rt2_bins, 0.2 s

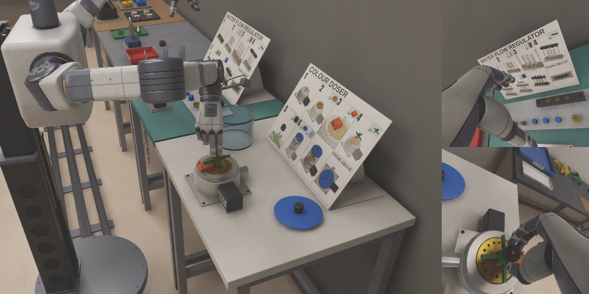R 484 -264 133, 2 0 -100, -21 -98 0, 21, tips 14 28 124, 23 65 125, 6 64 124, -10 42 56, -22 42 51. L 478 277 384, 0 0 -100, -86 -52 0, 96, tips 15 12 123, 21 -106 124, 4 -106 125, -13 -107 122, -28 -104 102. Base. Camera 289 -1259 809, 17 82 -55, 98 -21 0

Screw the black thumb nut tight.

0 128 128 128 128 128 137 237 126 119 131 129 133 129 128 132 129 128 129 128 128 128 128 128 128 128 128 128 128 0 128 128 128 128 128 128 128 128 128 128 128 128 128 128 128 128 128 128
